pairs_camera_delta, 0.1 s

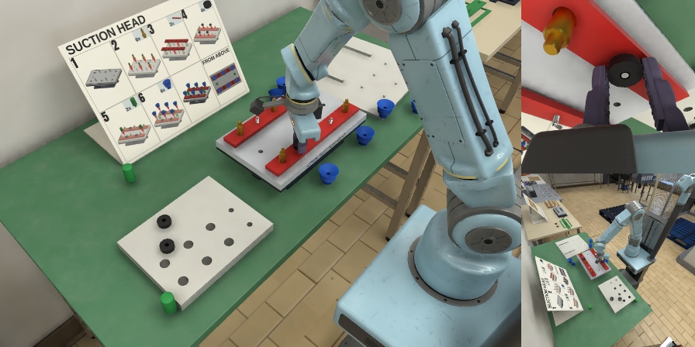R 82 -79 979, -1 69 73, 21 71 -67, 28. Base. Camera 769, 0 -68 -73

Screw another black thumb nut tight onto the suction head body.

position x=+8 y=+1 z=+1 rotation rx=-0.5 ry=+19.1 rz=+19.8 grip=-28 | base forward=+0 left=+0 turn_left=+0.0
